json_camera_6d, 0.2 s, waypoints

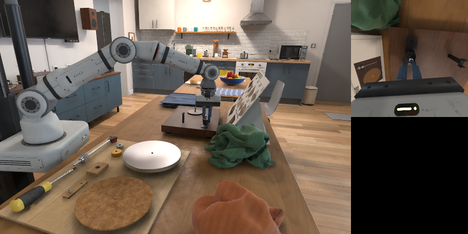R 147 13 1002, -2 94 33, -100 -4 8, 13. Base. Camera 401, 2 -94 -33
{"arm": {"position": [0.147, 0.013, 1.002], "rotation": [-0.092, 0.325, -0.941, -0.996, -0.045, 0.081], "gripper": 0.013}, "base": [0.000, 0.000, 0.000]}

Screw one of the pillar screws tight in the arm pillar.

{"arm": {"position": [0.146, 0.012, 1.002], "rotation": [0.271, 0.320, -0.908, -0.962, 0.075, -0.261], "gripper": 0.013}, "base": [0.000, 0.000, 0.000]}
